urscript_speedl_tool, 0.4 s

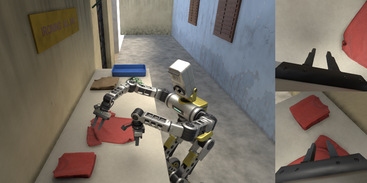R -284 789 1030, -40 81 -43, -87 -19 45, 36. L -11 809 907, -4 100 5, -13 -6 99, 36. Base. Camera 923, 0 45 89, 100 1 0

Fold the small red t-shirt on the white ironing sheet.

speedl(in_tool([-0.012, 0.006, 0.035, -0.19, -0.05, 0.60]), a=5) # right
rq_move(172) # right
speedl(in_tool([0.006, 0.074, 0.021, 0.07, -0.01, -0.67]), a=5) # left
rq_move(171) # left
set_base([0.000, 0.000, 0.000])
